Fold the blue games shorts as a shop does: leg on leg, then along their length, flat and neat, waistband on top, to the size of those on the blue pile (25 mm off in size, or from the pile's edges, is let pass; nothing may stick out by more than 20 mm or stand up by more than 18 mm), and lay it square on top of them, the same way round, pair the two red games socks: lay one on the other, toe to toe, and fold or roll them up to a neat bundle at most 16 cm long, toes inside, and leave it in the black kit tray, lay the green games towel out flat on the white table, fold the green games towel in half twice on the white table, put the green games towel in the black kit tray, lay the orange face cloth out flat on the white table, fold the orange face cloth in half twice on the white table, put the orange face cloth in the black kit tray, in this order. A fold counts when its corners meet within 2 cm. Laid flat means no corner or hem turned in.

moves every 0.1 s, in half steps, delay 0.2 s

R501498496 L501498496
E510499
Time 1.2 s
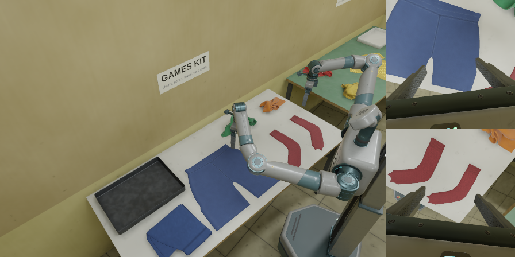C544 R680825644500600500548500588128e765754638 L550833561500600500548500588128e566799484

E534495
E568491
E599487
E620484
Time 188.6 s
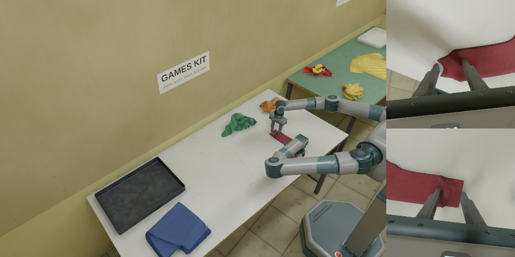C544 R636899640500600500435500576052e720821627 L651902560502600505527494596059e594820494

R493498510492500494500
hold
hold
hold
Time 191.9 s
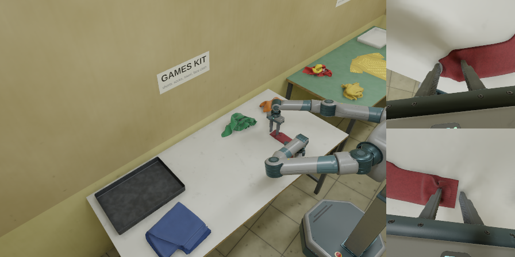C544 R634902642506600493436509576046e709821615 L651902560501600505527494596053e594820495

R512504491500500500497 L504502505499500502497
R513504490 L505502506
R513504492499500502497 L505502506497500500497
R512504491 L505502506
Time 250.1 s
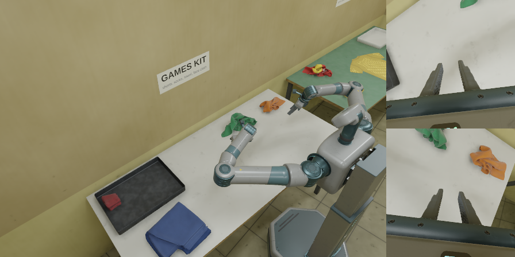C544 R659851645475591534557486581040e755805640 L546850562475591534594515531040e520790463

B500487500
B500493500
hold
hold
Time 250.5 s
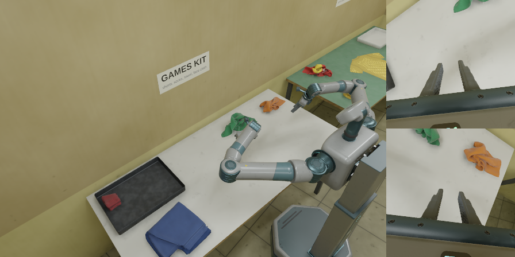C544 R665850650475591534557486581040e763805646 L552850567475591534594515531040e528790470

hold
hold
hold
R497500500502496501500 L500500503500502500504
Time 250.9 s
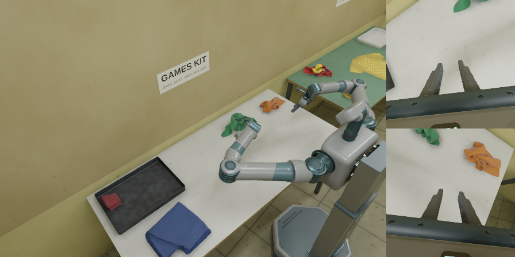C544 R665850650475591534557485581040e763805646 L552850567475591534594514531040e528790470

R489502504504492501500 L500504507499504502500
R477504510509484502500 L498508519496510502500
R465506516513476502500 L497512530495514504500
R456510522518468503500 L494518541493518502500
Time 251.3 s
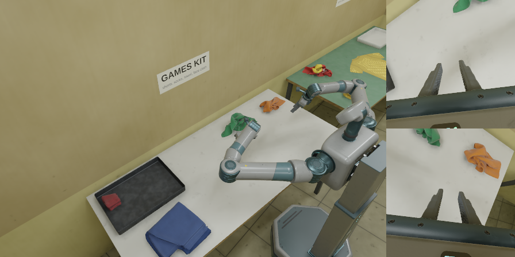C544 R664851650474590535555485582040e763805646 L552851568475591534594515529044e528791470

R448512526520464503500 L493520545493522502500
R445514526523460503500 L492522547492524504500
R441512525523460503500 L491522548494524505500
R441512525522458504500 L492522550494524505500
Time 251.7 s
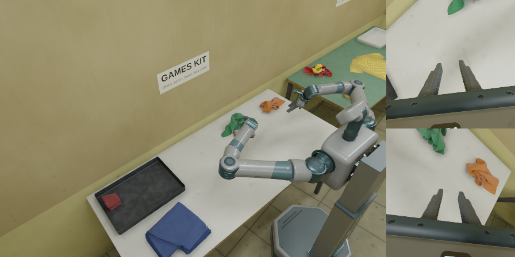C544 R655853655465586538537475590040e761808646 L551854576478592532597518516044e528792478

R441512525522458504500 L492522550494524505500
R442512526524458505500 L494522551492524504500
R442512526524460505500 L492522550494524505500
R441512525524460505500 L491522551494524505500e508500552
